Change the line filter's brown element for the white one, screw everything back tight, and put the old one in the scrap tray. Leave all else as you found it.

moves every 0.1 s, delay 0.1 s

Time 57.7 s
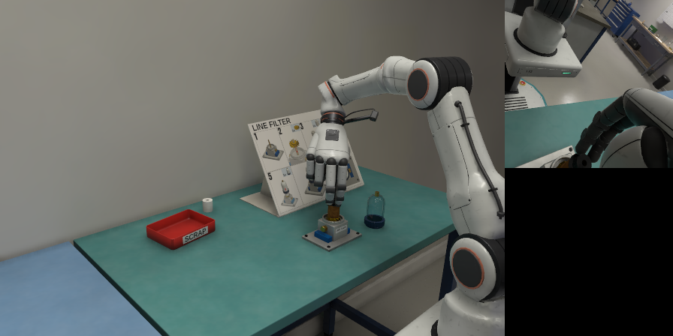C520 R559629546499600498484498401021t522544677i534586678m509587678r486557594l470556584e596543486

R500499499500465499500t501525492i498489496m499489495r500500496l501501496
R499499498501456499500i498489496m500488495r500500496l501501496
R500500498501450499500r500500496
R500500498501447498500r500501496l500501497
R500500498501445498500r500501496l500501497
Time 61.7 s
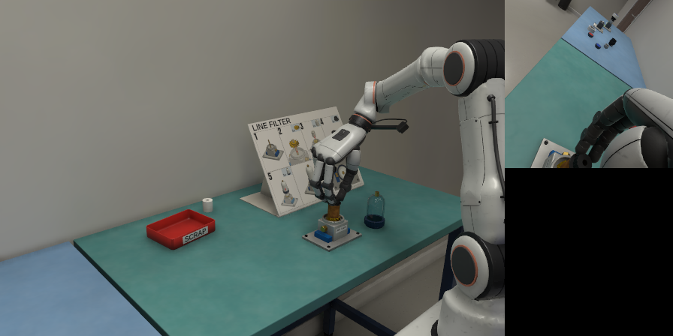C520 R559629546496600501417497445019t522546676i534585678m508587678r486561579l469559572e607533470

R500499499499499500500
hold
hold
R500499499500502499500t500518495i498492498m500490496
R500499499500504499500t500506499i499497500m500497499
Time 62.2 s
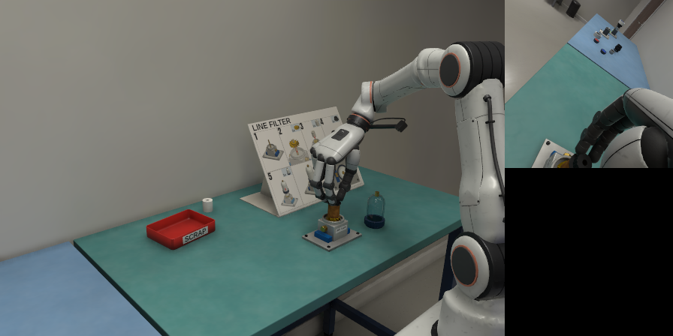C520 R559629546496600499418497443019t522546676i534585678m508587678r486561579l469559572e607535473

R500499499500505500500t500499500i500501500m500501500
R500500500500507500500t500499500m500502500
R500500500500518500500t500499499i500502499m500503500
R501500499500531500500t500499500i500502500m500503500
R502499498501541501500t501495500i500508500m500506500r500499502l500499502
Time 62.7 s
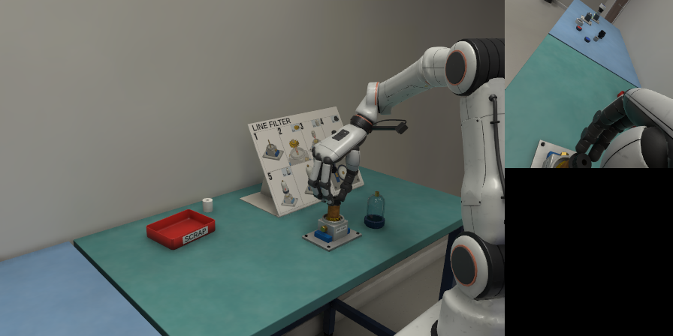C520 R559629546497600499407497463024t521543676i534587678m509589678r486561579l469559572e608533469

R501499498501545501500t501492500i500509500m500506500r500496504
R501498498501545501500t500494500r500497509l501497507
R501498498502541500500t500498500r500499506l501498504
R501498498502536500500r500500504l501498508
R501499498502532501500r500500503
